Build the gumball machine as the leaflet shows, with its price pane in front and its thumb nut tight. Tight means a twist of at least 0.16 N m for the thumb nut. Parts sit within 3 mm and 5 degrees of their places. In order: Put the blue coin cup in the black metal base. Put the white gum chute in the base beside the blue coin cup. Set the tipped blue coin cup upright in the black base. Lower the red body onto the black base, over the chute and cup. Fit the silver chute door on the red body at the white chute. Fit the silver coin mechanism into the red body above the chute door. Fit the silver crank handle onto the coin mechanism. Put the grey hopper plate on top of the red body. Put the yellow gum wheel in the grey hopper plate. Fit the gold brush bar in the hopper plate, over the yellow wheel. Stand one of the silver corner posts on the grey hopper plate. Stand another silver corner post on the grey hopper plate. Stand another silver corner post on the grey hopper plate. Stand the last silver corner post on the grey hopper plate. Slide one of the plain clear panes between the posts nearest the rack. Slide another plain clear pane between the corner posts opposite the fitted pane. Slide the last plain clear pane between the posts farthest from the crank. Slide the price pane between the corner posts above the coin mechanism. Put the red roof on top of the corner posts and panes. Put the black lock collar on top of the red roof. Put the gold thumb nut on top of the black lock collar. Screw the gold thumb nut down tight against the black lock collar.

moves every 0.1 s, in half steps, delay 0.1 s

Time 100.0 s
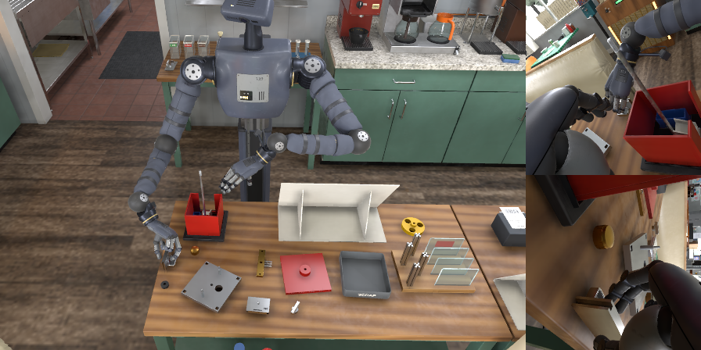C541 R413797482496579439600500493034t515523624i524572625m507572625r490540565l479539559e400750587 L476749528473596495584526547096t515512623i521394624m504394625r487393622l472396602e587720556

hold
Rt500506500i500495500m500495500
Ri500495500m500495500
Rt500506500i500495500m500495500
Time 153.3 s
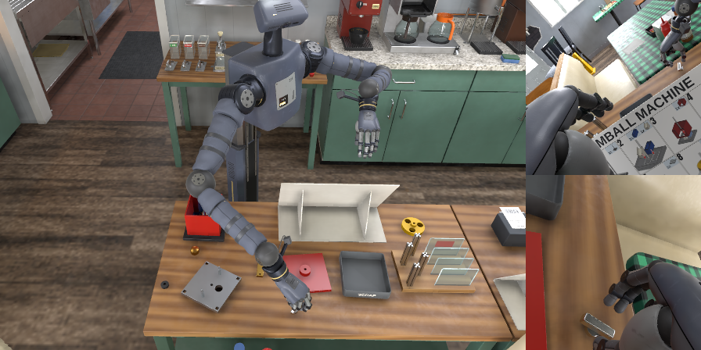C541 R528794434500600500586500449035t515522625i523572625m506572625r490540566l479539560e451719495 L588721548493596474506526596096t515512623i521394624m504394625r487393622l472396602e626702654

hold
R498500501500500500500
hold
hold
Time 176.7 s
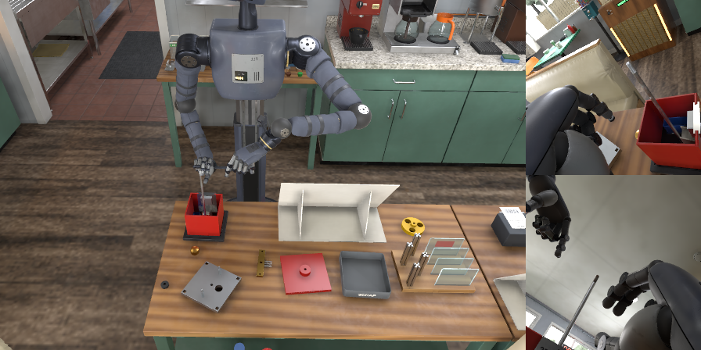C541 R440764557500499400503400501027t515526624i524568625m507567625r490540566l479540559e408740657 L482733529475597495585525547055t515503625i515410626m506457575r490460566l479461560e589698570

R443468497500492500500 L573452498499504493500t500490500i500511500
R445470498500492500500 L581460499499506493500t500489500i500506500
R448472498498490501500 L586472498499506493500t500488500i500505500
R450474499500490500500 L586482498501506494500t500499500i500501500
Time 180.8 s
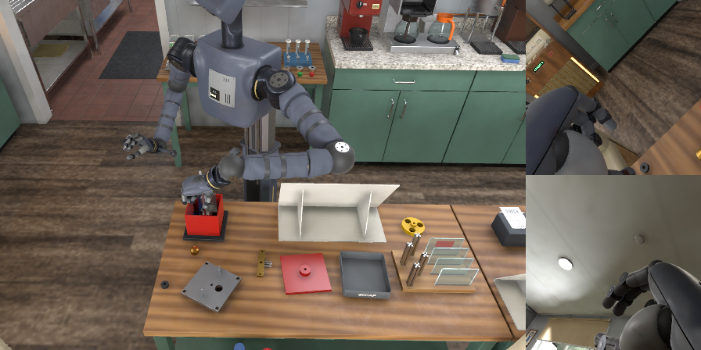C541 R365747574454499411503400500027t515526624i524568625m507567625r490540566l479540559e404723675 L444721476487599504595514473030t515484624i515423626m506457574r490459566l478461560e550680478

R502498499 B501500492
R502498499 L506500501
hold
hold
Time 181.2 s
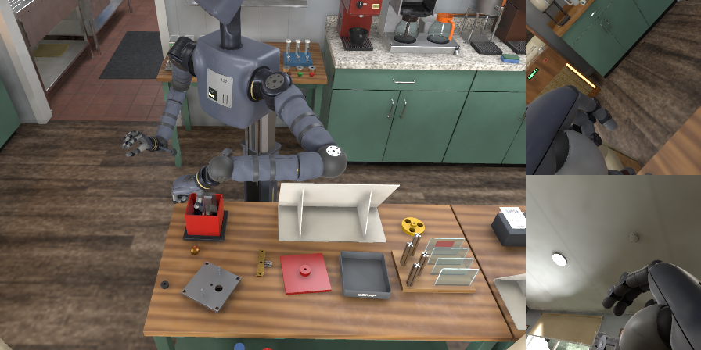C541 R364747576452499412503400500027t515526624i524568625m507567625r490540566l479540559e405723676 L442721476487599504595514471030t515484624i515423626m506457574r490459566l478461560e548680477

L497500500
hold
hold
hold
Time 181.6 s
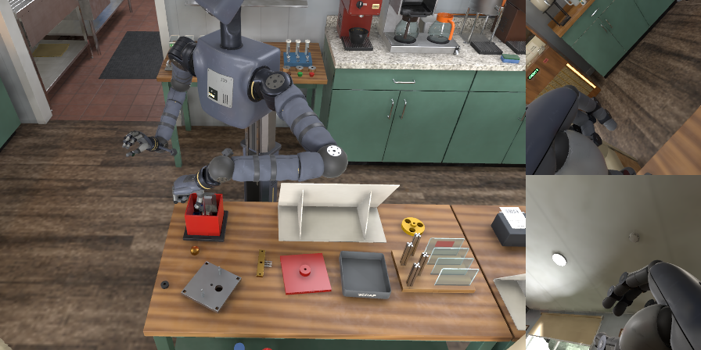C541 R364747576452499412503400500027t515526624i524568625m507567625r490540566l479540559e405723676 L442721476487599504595514471030t515484624i515423626m506457574r490459566l478461560e548680477

L512512490500502500500
L524528476499504498500
L538544462499504498500
L551556454500506497500
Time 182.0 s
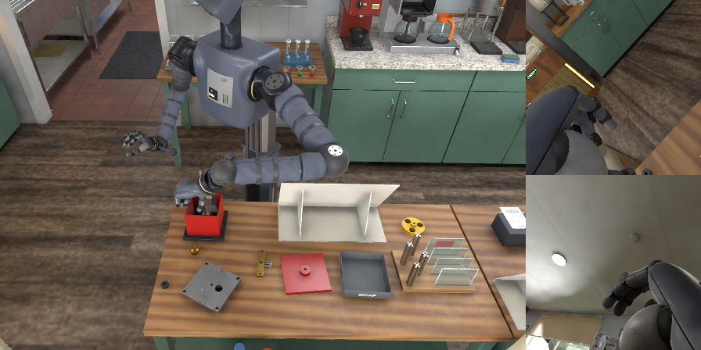C541 R364747576452499412503400500027t515526624i524568625m507567625r490540566l479540559e405723676 L445725473487599504594513469030t515484624i515423626m506457574r490459566l478461560e551681479

L555564453500508497500
L550566457499508498500
L544570462497508497500
L541572465499508496500
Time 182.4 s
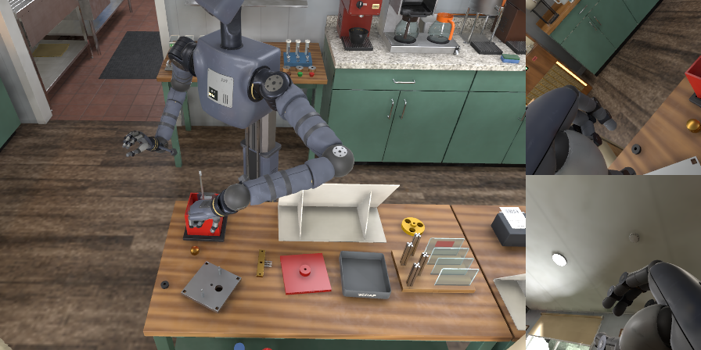C541 R364747576452499412503400500027t515526624i524568625m507567625r490540566l479540559e405723676 L457740463489599504593512464030t515484624i515423626m506457574r490459566l478461560e554684481

L535576467499508496500
L532578469497506497500
L530582473499506498500e484524500
L527586476499506498500
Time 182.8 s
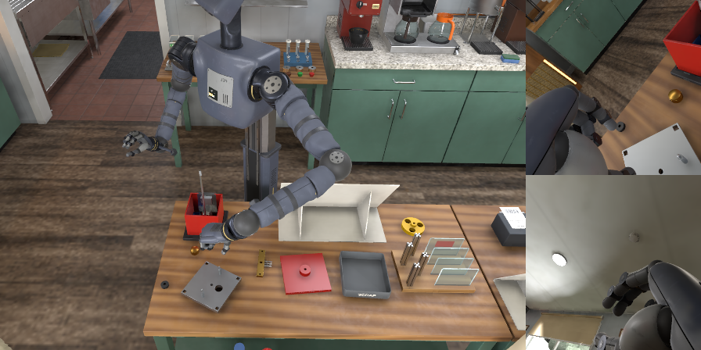C541 R364747576452499412503400500027t515526624i524568625m507567625r490540566l479540559e405723676 L465757456492600504591509459030t515484624i515423626m506457574r490459566l478461560e551689481

L521588478499504498500
L516586482499504498500
L513586487500504500500
L511588488500504500500
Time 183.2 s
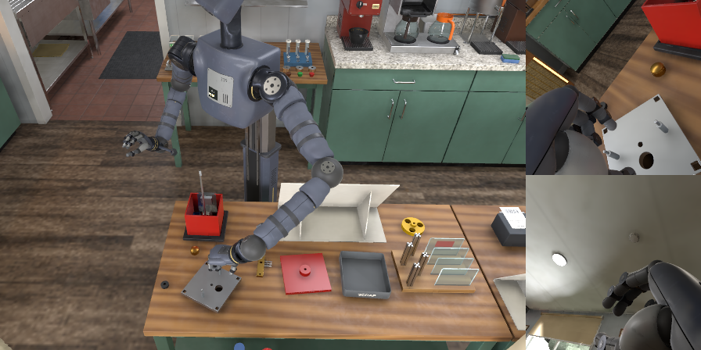C541 R364747576452499412503400500027t515526624i524568625m507567625r490540566l479540559e405723675 L469776451492600504589509455030t515484624i515423626m506457574r490459566l478461560e545699482

L507572489e464534500
L504550492497502500500
L502524496
L500506500
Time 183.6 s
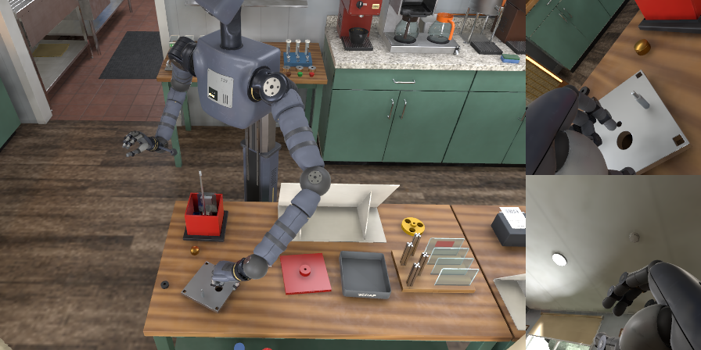C541 R364747576452499412503400500027t515526624i524568625m507567625r490540566l479540559e405723676 L470791449492600504588509454030t515484624i515423626m506457574r490459566l478461560e539705482

hold
L500500500
hold
L500504497
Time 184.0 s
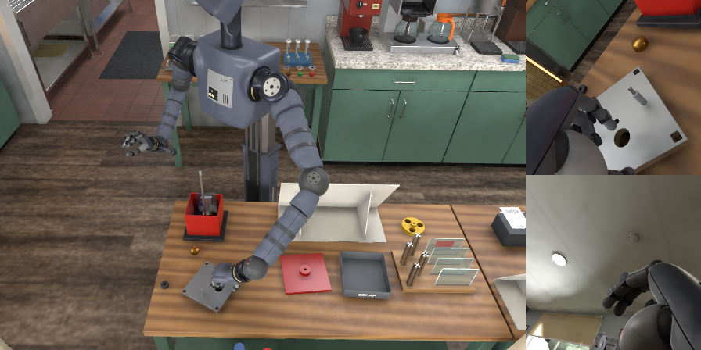C541 R364747576452499412503400500027t515526624i524568625m507567625r490540566l479540559e405723676 L470791449492600504588509454030t515484624i515423626m506457574r490459566l478461560e539705482

L502510496
L502520496
L501528494
L499524496
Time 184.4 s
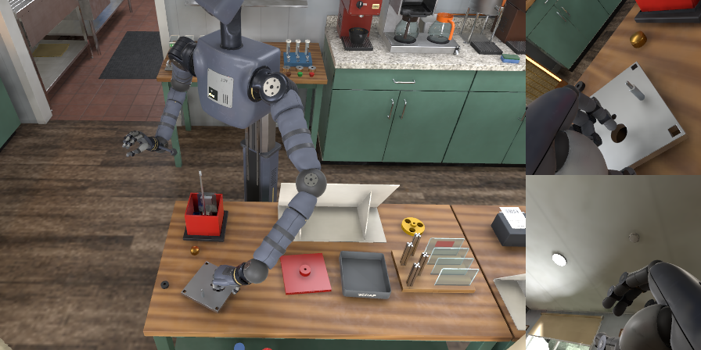C541 R364747576452499412503400500027t515526624i524568625m507567625r490540566l479540559e405723676 L471795448492600504588509454030t515484624i515423626m506457574r490459566l478461560e536707483

L499518498
L500510497500502500500
L500502500
hold
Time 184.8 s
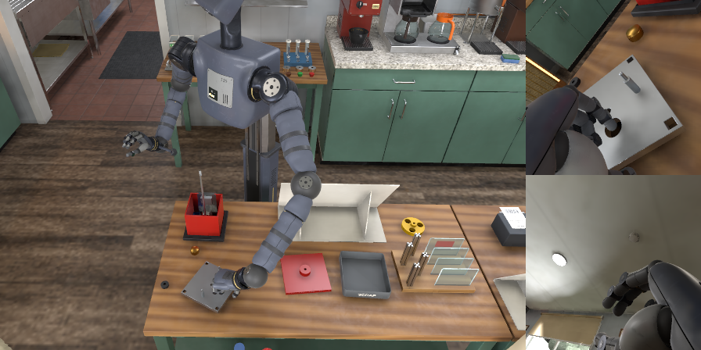C541 R364747576452499412503400500027t515526624i524568625m507567625r490540566l479540559e405723676 L470797447492600504588509453030t515484624i515423626m506457574r490459566l478461560e533709483

hold
L502504499i500501500
L502506499t500493499i500506499m500500499r500500499l501500499
L499508498t500497500i500502500m501500500r500501500
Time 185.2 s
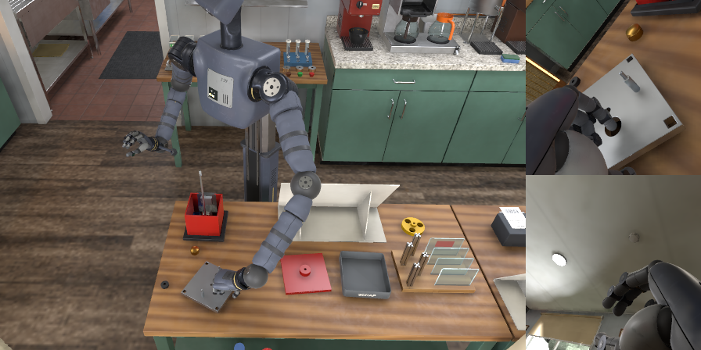C541 R364747576452499412503400500027t515526624i524568625m507567625r490540566l479540559e405723676 L471798447492600504588509453029t515483624i515424625m506457574r490459566l479461560e533709483

L499510498t500492499i500508499m500500499r500500499
L500510500t500501500i500499500m500500501r500500501
L500508500i500498500
L502504499l500500501
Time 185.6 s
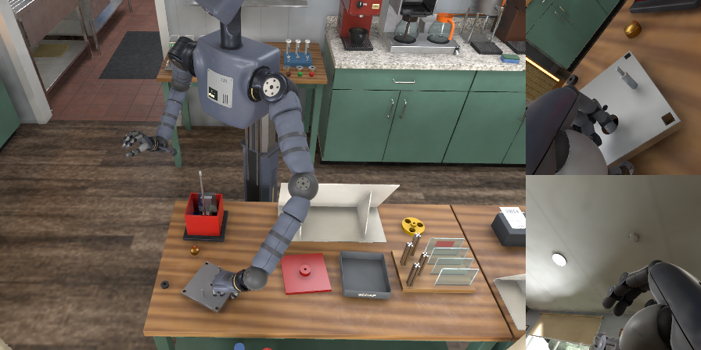C541 R364747576452499412503400500027t515526624i524568625m507567625r490540566l479540559e405723676 L471800447492600504588509453024t515480624i515426625m506457574r490460566l479461559e531711484

hold
L500500500
Lr500500499
hold
L500502503
L498502504t500496500i500503500
Li500504500
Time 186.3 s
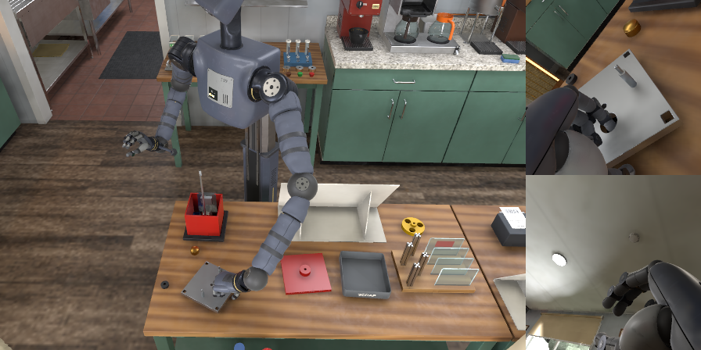C541 R364747576452499412503400500027t515526624i524568625m507567625r490540566l479540559e405723676 L471801447492600504588509453026t515481624i515425625m506457575r490460566l479461560e531711484

L500500500t500496500i500504500
Lt500497500i500504500
Lt500497500i500504500
Lt500497500i500504500
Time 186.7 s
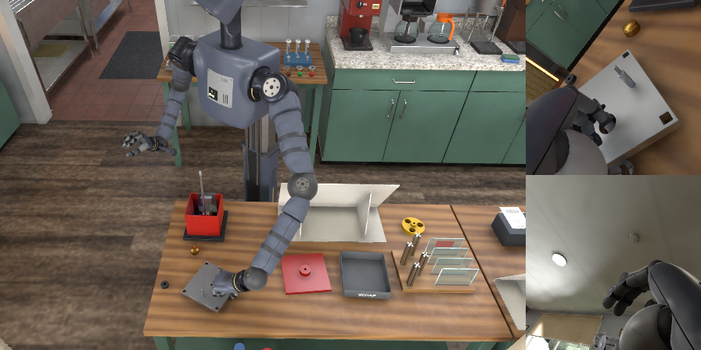C541 R364747576452499412503400500027t515526624i524568625m507567625r490540566l479540559e405723676 L470801447492600504588509453019t515477624i515429625m506457575r490460566l479461560e531711484

Lt500497500i500499500
Lt500496500
Lt500488497i501514497m500500498r500500499l500500499
Lt502474492i503528491m500500497r500500497l500500497
Lt504464484i506538483m500500497
Lm500500497r500500497
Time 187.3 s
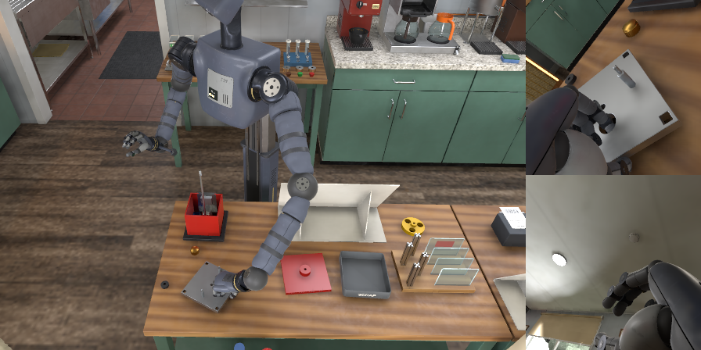C541 R364747576452499412503400500027t515526624i524568625m507567625r490540566l479540559e405723676 L470801447492600504588509453014t515473624i515432625m506457572r490460563l479461557e531711484

Lt504463484i507537484m500500497r500500497l501499498
Lm500500497l501499498
Li506537483m500500497r500500497l501499498
Lm500500497r500500497l500500498
L498498501
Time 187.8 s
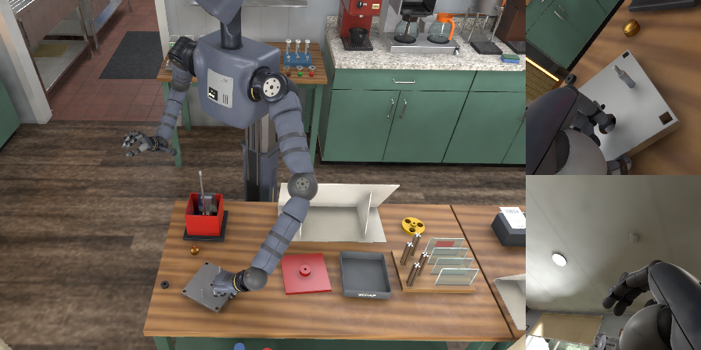C541 R364747576452499412503400500027t515526624i524568625m507567625r490540566l479540559e405723676 L471801447492600504588509453014t515472624i516432625m506456568r490460560l479459555e531711484

L498494501m500500497r500499497l500500498
L499490498
L500486497t504464484m500500497l500499498
L499484498
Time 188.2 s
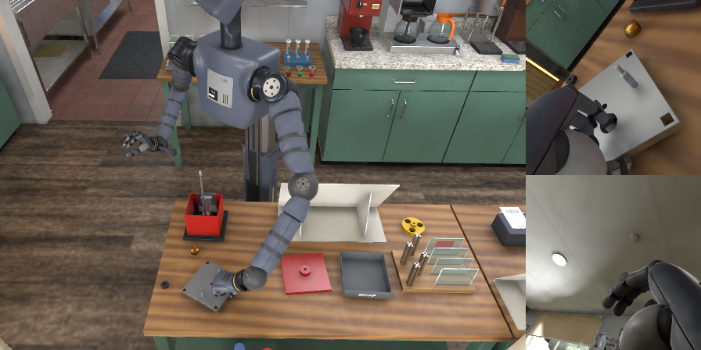C541 R364747576452499412503400500027t515526624i524568625m507567625r490540566l479540559e405723676 L470800447493600504588508453013t515472624i517431625m507456565r491459557l479459553e532710483

L500482500t505464484m500499498r499499499
L500484500
L500490500
L500492500t507464484i505538482m500499500r500498499l500499499
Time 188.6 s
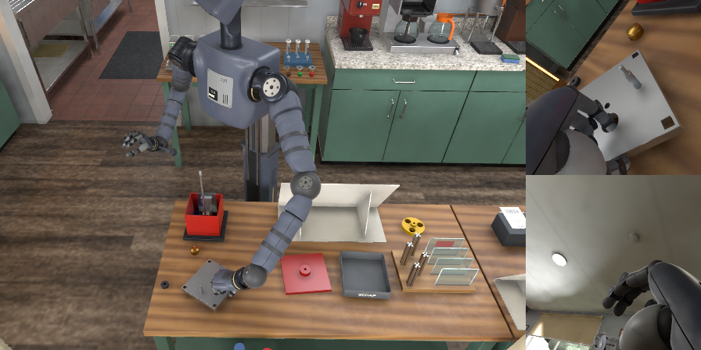C541 R364747576452499412503400500027t515526624i524568625m507567625r490540566l479540559e405723676 L470797447493600504588508453014t514472624i517431625m506456563r490458556l478459552e533709483

hold
hold
hold
L500486503503498503500
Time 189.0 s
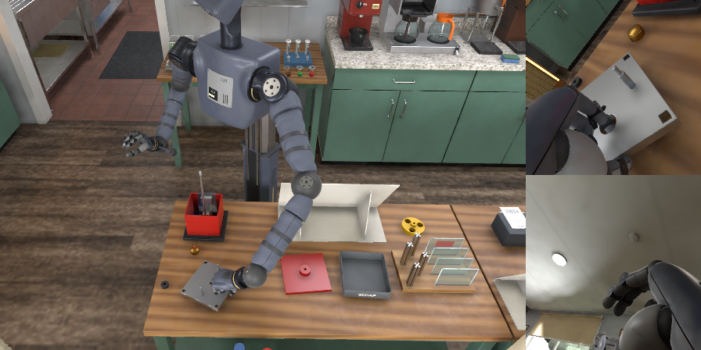C541 R364747576452499412503400500027t515526624i524568625m507567625r490540566l479540559e405723676 L470796447493600504588508453014t517472624i515431625m506455563r490457556l478458551e533709483

L498472504
L497460505502498506500
L496452508502496506500
L496448511504492505500e536468497
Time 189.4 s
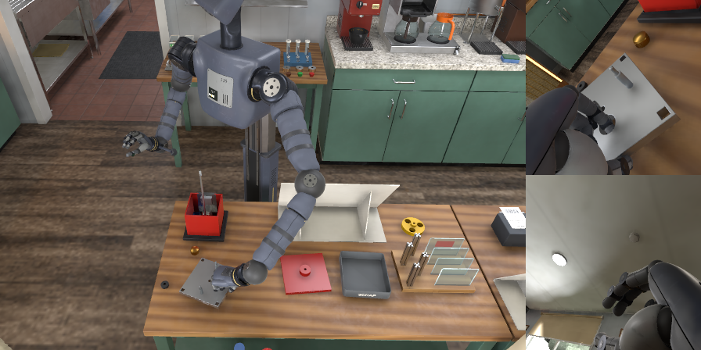C541 R364747576452499412503400500027t515526624i524568625m507567625r490540566l479540559e405723676 L470790448491599505588511455014t517472624i515431625m506455563r490457556l478458551e539705483

L494448512504490505500
L493450516501490504500t502464484
L493454521501488504500
L494462518503490503500
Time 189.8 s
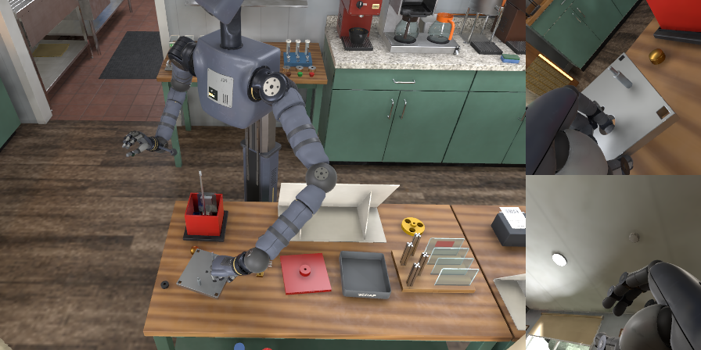C541 R364747576452499412503400500027t515526624i524568625m507567625r490540566l479540559e405723676 L468780451488599505591513461014t517472624i515431625m506455563r490457556l478458551e547698483

L494472515501494502500
L496484508
hold
hold
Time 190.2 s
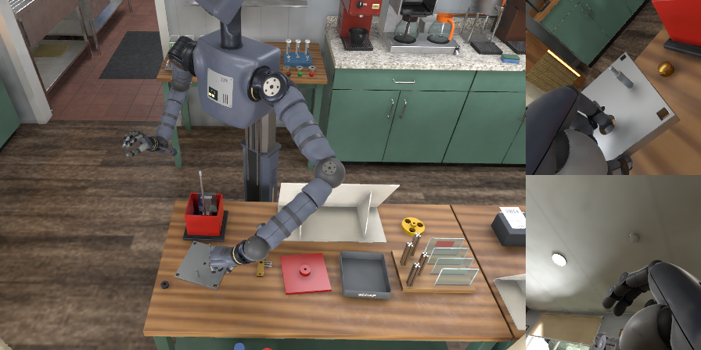C541 R364747576452499412503400500027t515526624i524568625m507567625r490540566l479540559e405723676 L467775453488599505593513465014t517472624i515431625m506455563r490457556l478458551e550696483

hold
hold
hold
Lt501464484
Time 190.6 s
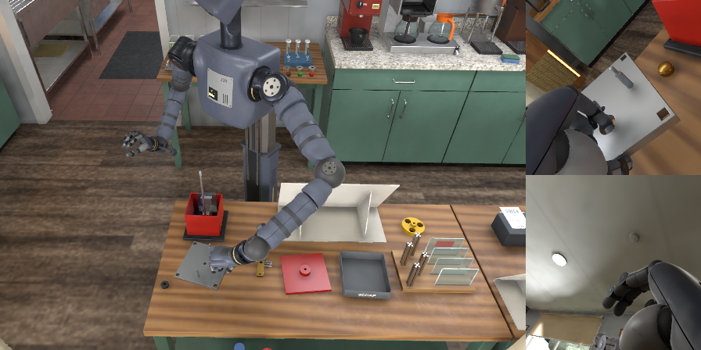C541 R364747576452499412503400500027t515526624i524568625m507567625r490540566l479540559e405723676 L467775453488599505593513465014t517472624i515431625m506455563r490457556l478458551e550696483

hold
hold
hold
hold
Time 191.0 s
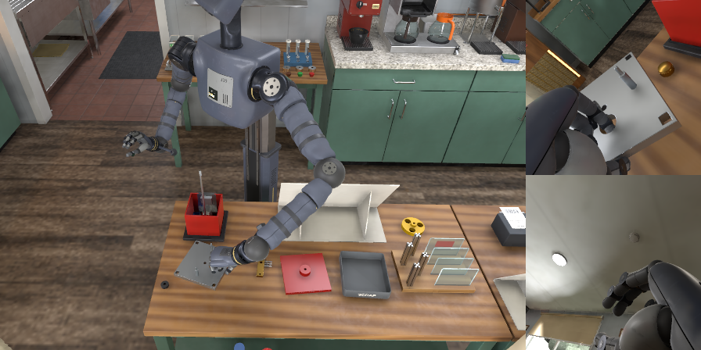C541 R364747576452499412503400500027t515526624i524568625m507567625r490540566l479540559e405723676 L467775453488599505593513465014t513472624i514431625m506455563r490457556l478458551e550696483

hold
hold
Lt506465485
hold
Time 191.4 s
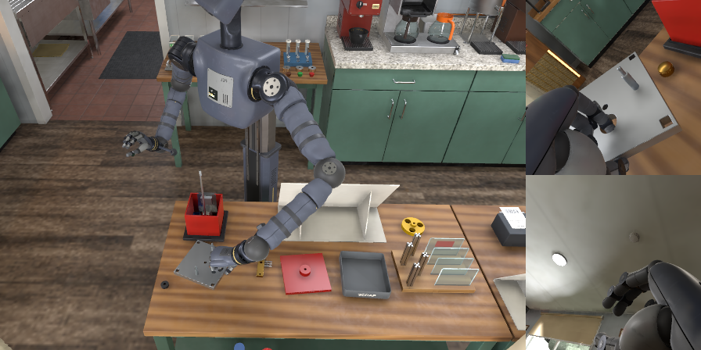C541 R364747576452499412503400500027t515526624i524568625m507567625r490540566l479540559e405723676 L467775453488599505593513465014t512472624i515431625m506455563r490457556l478458551e550696483

hold
hold
hold
hold
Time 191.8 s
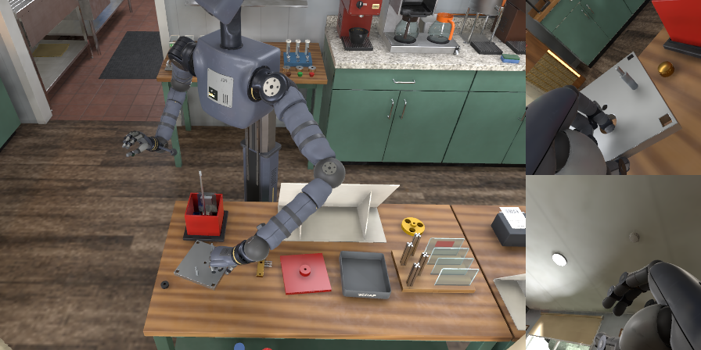C541 R364747576452499412503400500027t515526624i524568625m507567625r490540566l479540559e405723676 L467775453488599505593513465014t513472624i515431625m506455563r490457556l478458551e550696483

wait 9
Lt506465484
hold
hold
hold
hold
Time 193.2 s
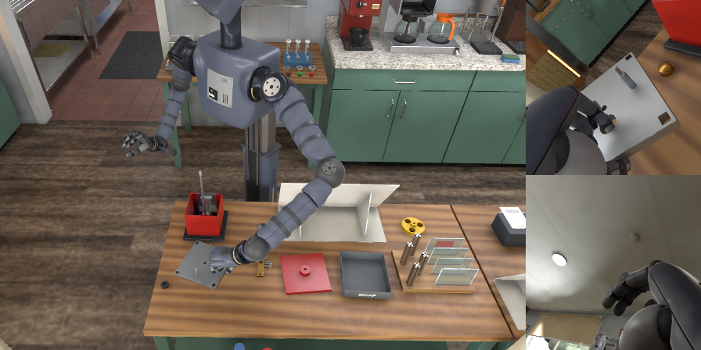C541 R364747576452499412503400500027t515526624i524568625m507567625r490540566l479540559e405723676 L467775453488599505593513465014t514472624i515431625m506455563r490457556l478458551e550696483

hold
hold
L500484503500496503500
L499468506500492503500
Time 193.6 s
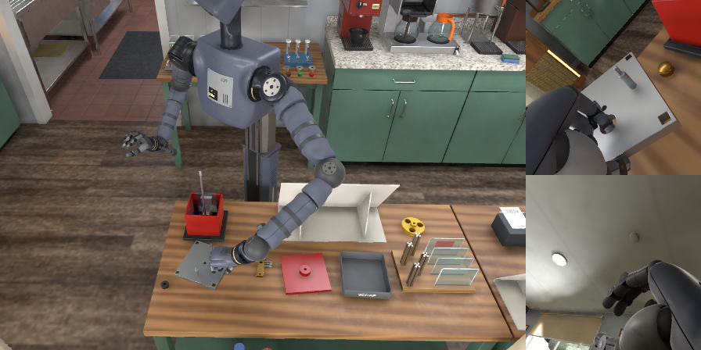C541 R364747576452499412503400500027t515526624i524568625m507567625r490540566l479540559e405723676 L467774453488599505593513466014t514472624i515431625m506455563r490457556l478458551e551696483

L496452511501490502500
L492442519501488502500
L492438522500486503500
L493436521500486503500
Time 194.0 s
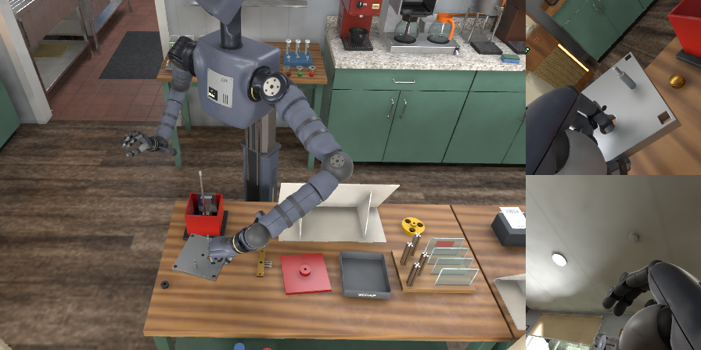C541 R364747576452499412503400500027t515526624i524568625m507567625r490540566l479540559e405723676 L466763457487599503596513475014t514472624i515431625m506455563r490457556l478458551e557689485

L497436518501486502500
L498438520501486502500
L494438518501486502500
L491440518501486502500
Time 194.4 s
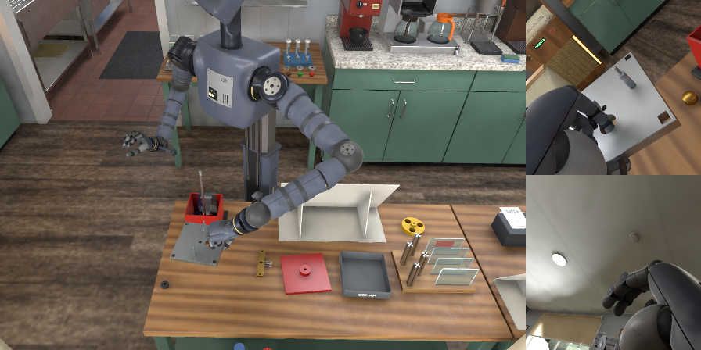C541 R364747576452499412503400500027t515526624i524568625m507567625r490540566l479540559e405723676 L465749461487599502598513485014t514472624i515431625m506455563r490457556l478458551e562681486

L490440523501484502500
L490440529500484503500
L490440529500484503500
L488444527501484502500
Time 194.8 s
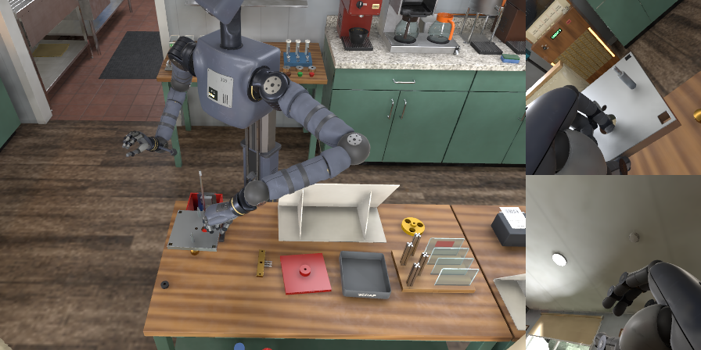C541 R364747576452499412503400500027t515526624i524568625m507567625r490540566l479540559e405723676 L463737466486599500599514497014t515472624i515431625m506455563r490457556l478458551e566675488

L483446527501484502500
L481446528501484502500
L480448529500484503500
L481452531500486503500
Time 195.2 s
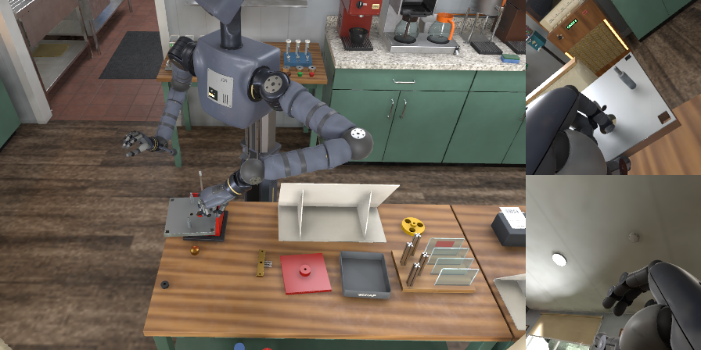C541 R364747576452499412503400500027t515526624i524568625m507567625r490540566l479540559e405723676 L459726472486599499599514510014t515472624i515431625m506455563r490457556l478458551e567673489

L484460525501488502500
L489470519501490502500
L493484511
hold
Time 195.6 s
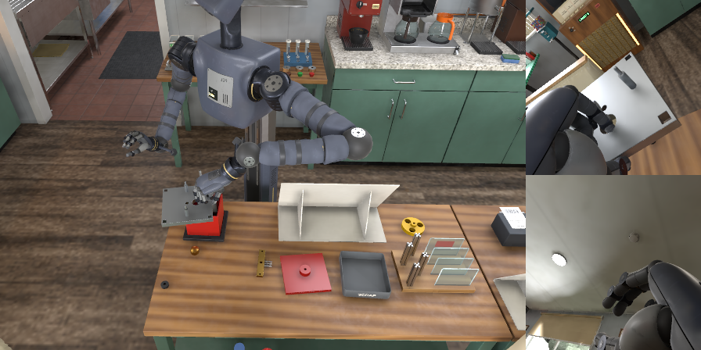C541 R364747576452499412503400500027t515526624i524568625m507567625r490540566l479540559e405723676 L457719476486599498598514517014t515472624i515431625m506455563r490457556l478458551e566672488

hold
hold
L501496502 B499500504
L501496502498500501500 B496500515
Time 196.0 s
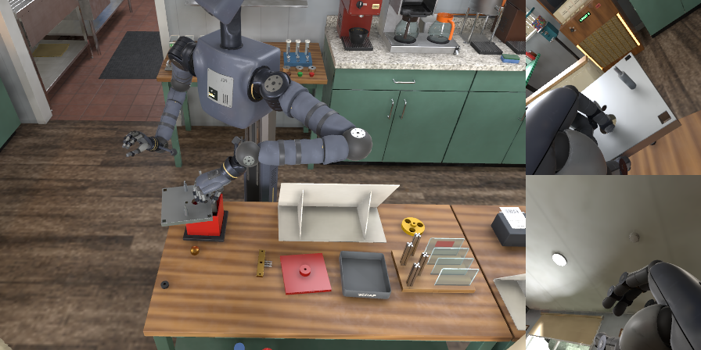C541 R364747576452499412503400500027t515526624i524568625m507567625r490540566l479540559e405723675 L457719476486599498598514517014t515472624i515431625m506455563r490457556l478458551e567672488

L501496502 B492500531
R503498500 L504496502 B489500546
L507496502 B486499558
B484499566
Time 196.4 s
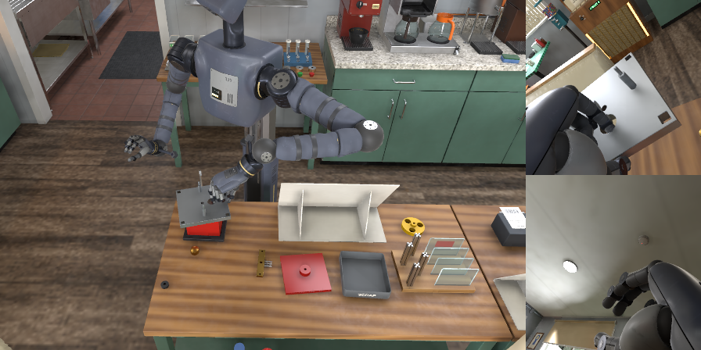C541 R371747564464499407503400500027t515526624i524568625m507567625r490540566l479540559e398723669 L476719478487599496595514529014t515472624i515431625m506455563r490457556l478458551e583672505

B483499568
R500500500 L500496503 B483499567
B485499563
B487499554
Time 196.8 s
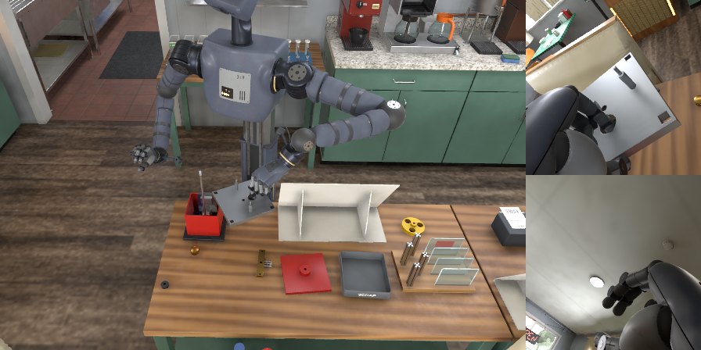C541 R384747549484499401503400501027t515526624i524568625m507567625r490540566l479540559e389724656 L505719486488599493587514548014t515472624i515431625m506455563r490457556l478458551e604672534

R498500501 B490499541
B493500526
L496498498 B496500510
R496502501 L493498498 B491500501
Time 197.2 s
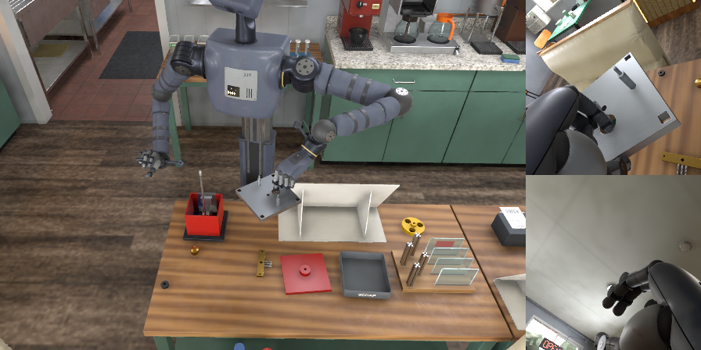C541 R391747544492499400503400501027t515526624i524568625m507567625r490540566l479540559e387724651 L517719492488599492582514556014t515472624i515431625m506455563r490457556l478458551e612672548

B479500498
B464500499
B453500500
B446500500
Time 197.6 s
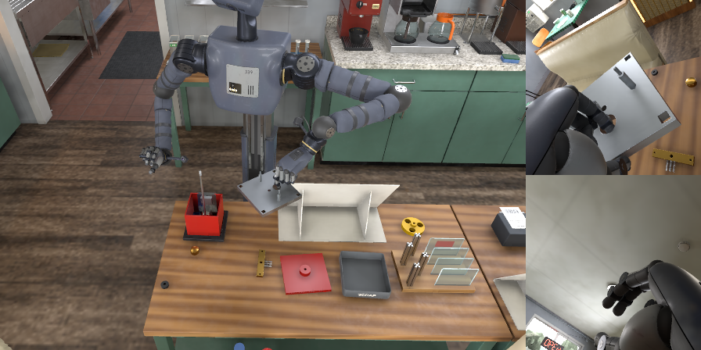C541 R394748557492499400503400501027t515526624i524568625m507567625r490540566l479540559e390723665 L520720504488599493582514556014t515472624i515431625m506455563r490457556l478458551e615673561

B444500500
Lt504465486 B447500500
B454500500
B466500500
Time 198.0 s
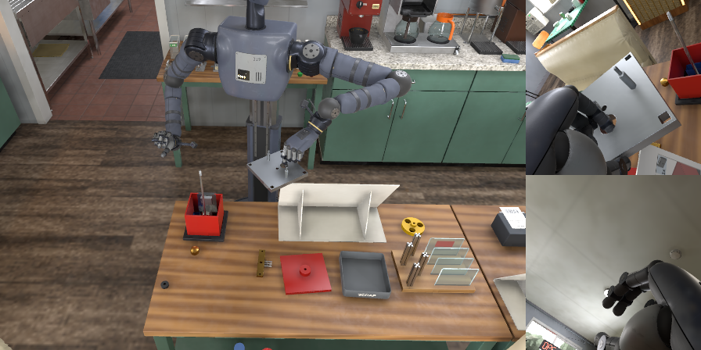C541 R400747581492499400503400501027t515526624i524568625m507567625r490540566l479540559e396723688 L526719528488599492582514555014t515472624i515432625m506455563r490457556l478458551e620673584

R500500497 B481500500
hold
Lt505464484
hold
